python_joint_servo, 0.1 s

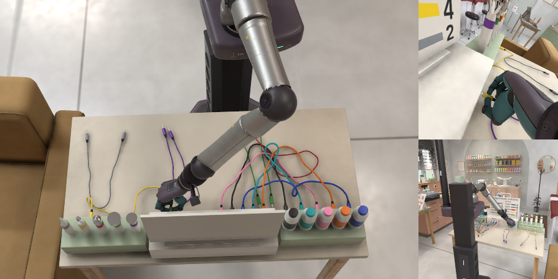R joints 0 94 -38 85 34 -4 77, 476 -335 830, 27 -5 -96, -18 -98 0, 0, tips 18 35 106, 19 55 108, 6 45 63, -10 43 56, -22 42 51. Torso joints 910. Base. Camera 1097 -319 2581, -44 8 -90, 22 98 -1
arm.servo_j([-0.007, 1.635, -0.658, 1.478, 0.587, -0.069, 1.341])
arm.gripper.move(0.000)
arm.move_thumb(0.018, 0.035, 0.106)
arm.move_index(0.019, 0.055, 0.108)
arm.move_middle(0.006, 0.045, 0.063)
arm.move_ring(-0.010, 0.043, 0.056)
arm.move_little(-0.022, 0.042, 0.051)
torso.move(0.910)
base.move(0.000, 0.000, 0.000)

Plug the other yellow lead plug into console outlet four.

arm.servo_j([-0.006, 1.636, -0.664, 1.469, 0.588, -0.061, 1.341])
arm.move_thumb(0.020, 0.055, 0.094)
arm.move_index(0.024, 0.035, 0.093)
arm.move_little(-0.021, 0.041, 0.052)
